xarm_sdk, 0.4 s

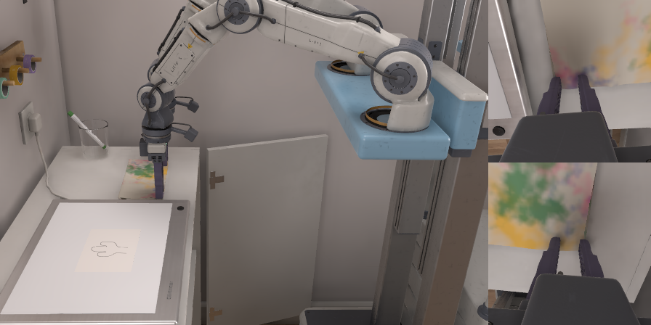R 773 -184 15, 1 0 -100, 3 -100 0, 23. L 768 -3 15, 0 0 -100, 3 -100 0, 20. Camera 626 1176 653, -5 -90 -43, -100 4 3
right.set_servo_cartesian([772.6, -184.0, 14.9, -179.8, -0.3, 1.9])
right.set_gripper_position(244)
left.set_servo_cartesian([767.5, -3.0, 15.0, 179.9, 0.0, 1.6])
left.set_gripper_position(218)

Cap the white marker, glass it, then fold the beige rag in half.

right.set_servo_cartesian([765.5, -187.2, 56.1, -179.8, -0.3, 1.9])
right.set_gripper_position(325)
left.set_servo_cartesian([759.9, 0.1, 55.8, 180.0, 0.0, 1.6])
left.set_gripper_position(262)
